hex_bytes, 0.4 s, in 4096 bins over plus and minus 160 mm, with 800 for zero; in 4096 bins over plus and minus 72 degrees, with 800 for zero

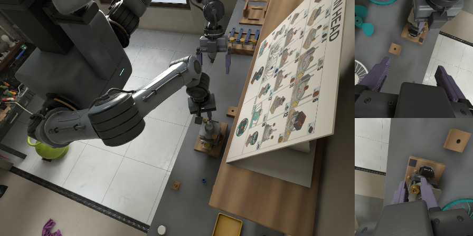R -55 799 456, 0 100 0, 100 0 6, 29. L -1 689 596, -10 86 -49, -98 0 20, 94. Base. Camera 907, -18 85 49, 98 20 0

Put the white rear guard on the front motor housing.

7377A85277E2834839B25800800800800800800000800800800
